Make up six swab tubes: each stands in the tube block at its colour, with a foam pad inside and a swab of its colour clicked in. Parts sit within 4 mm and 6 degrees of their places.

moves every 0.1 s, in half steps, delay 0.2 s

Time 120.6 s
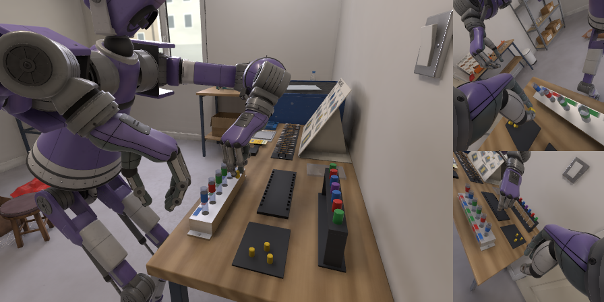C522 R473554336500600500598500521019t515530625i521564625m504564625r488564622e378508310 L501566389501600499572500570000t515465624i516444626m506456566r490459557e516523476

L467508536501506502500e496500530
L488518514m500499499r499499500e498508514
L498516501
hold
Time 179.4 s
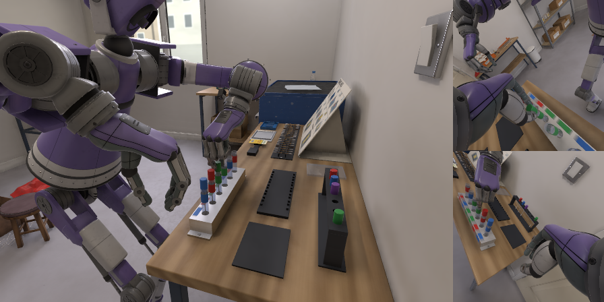C522 R473554336500600500598500521019t515530625i521564625m504564625r488564622e378508310 L493568397501600498562501579004t517467624i518441626m507455562r490457556e514527488

L500500500
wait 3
L500502500500498500500t502489497i501511496
L500504500500494500500t500498500i500502500
L500504500500494500500t500501500i500499500
L500504500500494500500t500501500i500498500
L500504500500494500500t501502500i500498500
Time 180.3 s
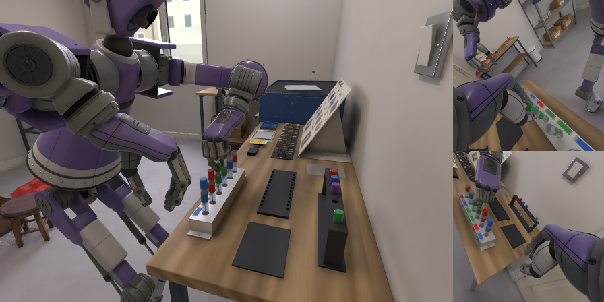C522 R473554336500600500598500521019t515530625i521564625m504564625r488564622e378508310 L493569397502600497560501580005t516468624i518440626m507455562r490457556e514527489

L500498500t501502500i500498500
L500480500500498500500t500505500i499494500m500501503r500501503
L505464497500496500500t499504500i498494499m500501506r500501505
L530464476500484500500t498502500i498496499r500501505
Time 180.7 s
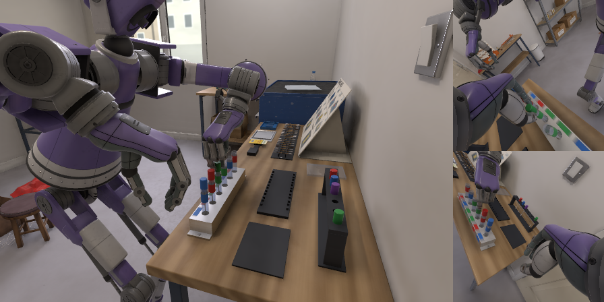C522 R473554336500600500598500521019t515530625i521564625m504564625r488564622e378508310 L493568397502600498557501582009t517471624i518438626m507455562r490457556e514526489

L557472455501472502500m500500506r500501505
L572482442500464503500m500500503r500501505e508480463
L578490438500462500500r500501504
L581492438500462500500m500500502r500501503
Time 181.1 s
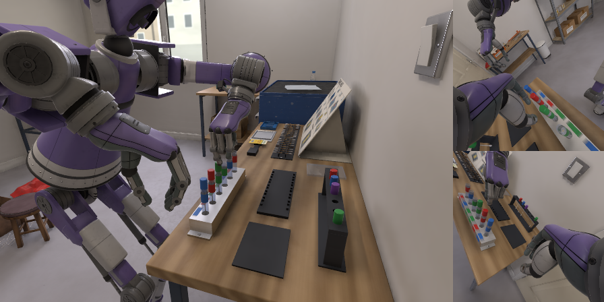C522 R473554336500600500598500520019t515530625i521564625m504564625r488564622e378508310 L501561391501600498545501589014t515474624i516433625m507456570r490459562e516522484

L581494438500462500500
L580496436500462500500m500500502
L579498435500462500500m499500502e499484440
L577500436499462498500
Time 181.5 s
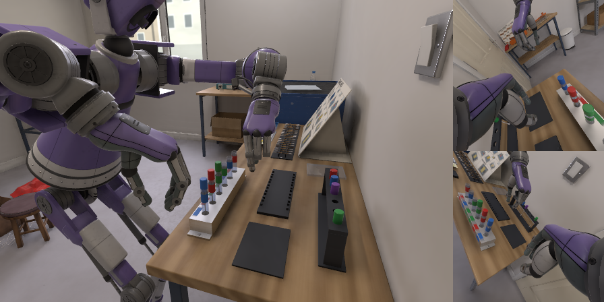C522 R473554336500600500598500521019t515530625i521564625m504564625r488564622e378508310 L518560377500600499518501598014t515474625i516433625m507456572r490460566e516520472

L579502435499460498500m500500502
L580504436500460500500m500500501
L578506438502462499500
L570508443500466497500
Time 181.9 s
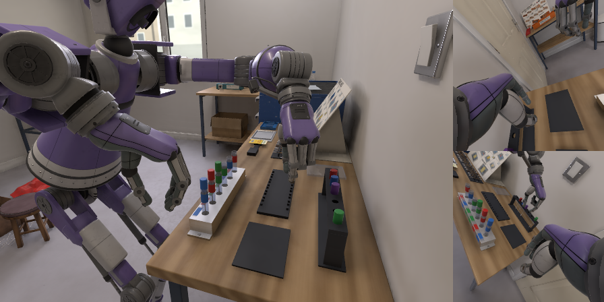C522 R473554336500600500598500521019t515530625i521564625m504564625r488564622e378508310 L536560363499600499489501599014t515474625i516433625m506457574r490460566e515517457

L559510451500472497500
L543512467499480498500
L523512484499488498500
L510508493
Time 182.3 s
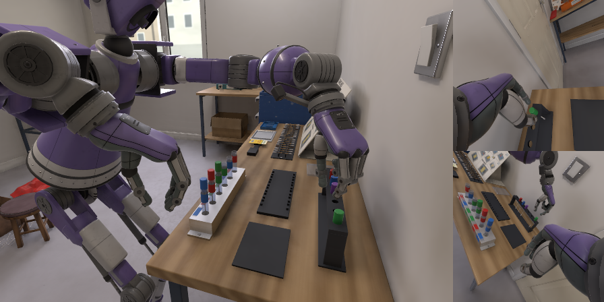C522 R473554336500600500598500520019t515530625i521564625m504564625r488564622e378508310 L549561352499600500467499594014t515474625i516433625m506457574r490460566e509517440

L503504498500498497500
hold
hold
L500514500
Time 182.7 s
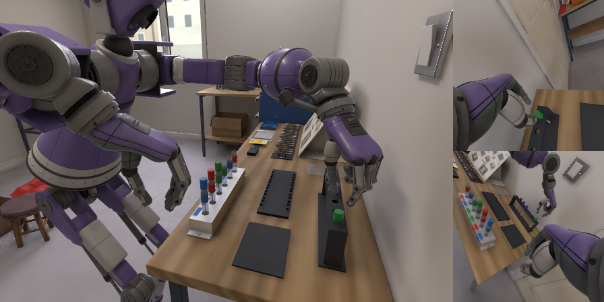C522 R473554336500600500598500521019t515530625i521564625m504564625r488564622e378508310 L551563351500600500463500593014t515474625i516433625m506457574r490460566e509517439

L499530498
L499540498e499514498
L502538499
L502530499
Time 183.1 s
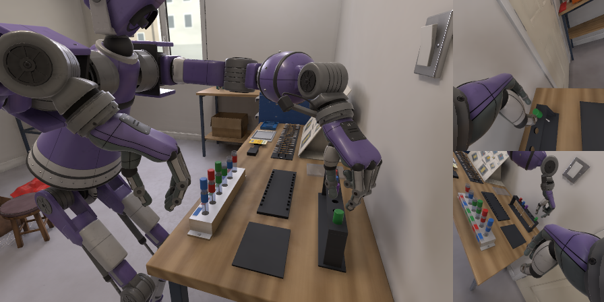C522 R473554336500600500598500521019t515530625i521564625m504564625r488564622e378508310 L551567351500600500463500593014t515474625i516433625m506457574r490460566e509520439

L500520500
hold
L500502500
hold
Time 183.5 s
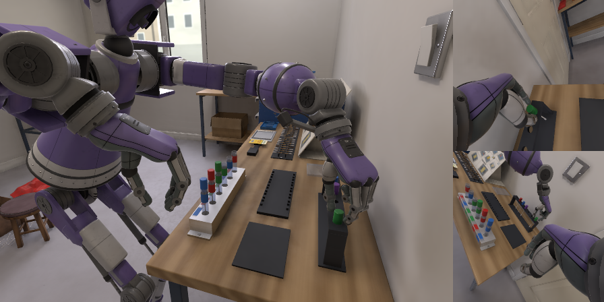C522 R473554336500600500598500521019t515530625i521564625m504564625r488564622e378508310 L552573351500600500463500593014t515474625i516433625m506457574r490460566e508522438

hold
L500500500500496500500t500494500i500504500
L500500500500494500500
L500498500i500504500
Lt500495500i500504500
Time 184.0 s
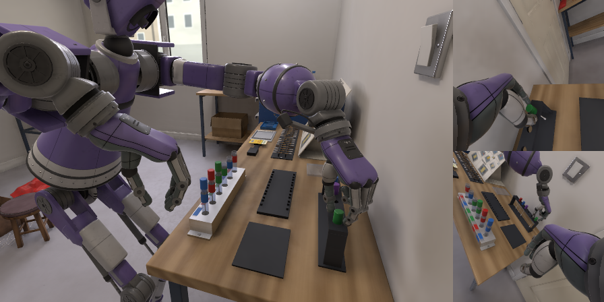C522 R473554336500600500598500521019t515530625i521564625m504564625r488564622e378508310 L552573351500600500461500592010t515471625i516434625m506457574r490460566e508522439

Lt500495500i500505500
L500498500t500495500i500505500
L500482500t500496499i500504499
L500460500t501490496i501510496m500500497r500500498
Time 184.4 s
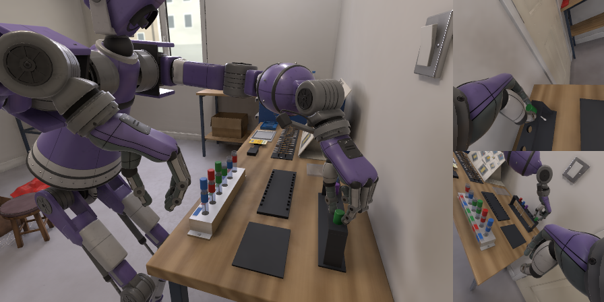C522 R473554336500600500598500521019t515530625i521564625m504564625r488564622e378508310 L552573351500600500461500592004t515467625i516438626m506457574r490460566e508522439

L500440500t502483493i503516493r500500497
L500430500i503516494m500500497
L498420501500502500500t502482494m500500497r500500497
L493422507500506500500m500500497r500500497
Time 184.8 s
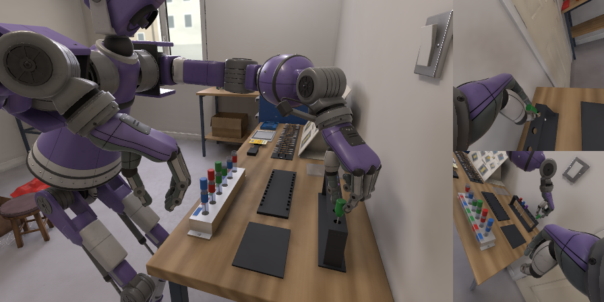C522 R473554336500600500598500521019t515530625i521564625m504564625r488564622e378508310 L552563351500600500461500592002t515466624i516440625m506456572r490460564e509516439

L470434531500518500500t502483494m500500497e518464551
L447444557500528500500i502516494m500500497r500499497
L432458577500534500500
L427474581500536503500m500500497r500499497
